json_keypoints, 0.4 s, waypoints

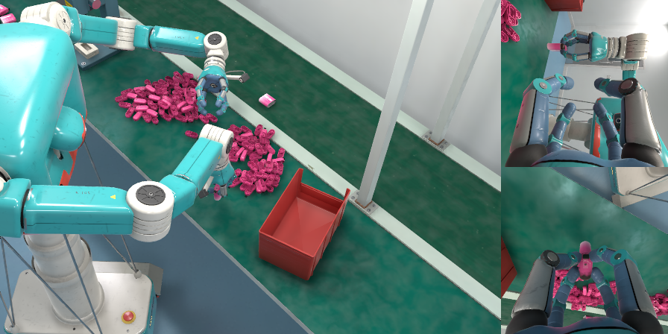R 472 39 97, 1 12 -99, -43 90 10, 20, tips 0 -13 122, 17 0 121, 0 20 122, -17 0 122. L 442 242 192, -1 -99 -16, 70 -12 70, 39, tips 0 26 123, 27 0 123, 0 -27 123, -27 0 123. Camera 539 -938 1376, 1 64 -77, 100 2 3
{"right": {"points": [470.7, 25.0, 216.5, 480.5, 21.4, 95.3, 463.6, 57.0, 99.3], "thumb": [0.0, -13.5, 121.7], "index": [16.7, 0.0, 121.4], "middle": [0.0, 19.6, 122.3], "ring": [-16.5, 0.0, 121.8]}, "left": {"points": [443.0, 360.4, 211.3, 463.1, 238.4, 212.4, 421.4, 245.6, 170.7], "thumb": [0.0, 26.2, 122.7], "index": [27.2, 0.0, 122.8], "middle": [0.0, -26.6, 123.0], "ring": [-26.6, 0.0, 123.2]}}

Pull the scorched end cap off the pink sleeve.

{"right": {"points": [454.6, 15.2, 226.3, 465.4, 50.0, 111.2, 451.3, 69.4, 118.5], "thumb": [0.0, 12.3, 102.9], "index": [-18.3, 0.0, 93.4], "middle": [0.0, -17.8, 92.1], "ring": [19.5, 0.0, 92.3]}, "left": {"points": [442.8, 317.1, 190.1, 462.7, 195.4, 181.2, 421.2, 205.9, 140.5], "index": [27.6, 0.0, 122.6], "middle": [0.0, -26.3, 123.1], "ring": [-26.3, 0.0, 123.3]}}
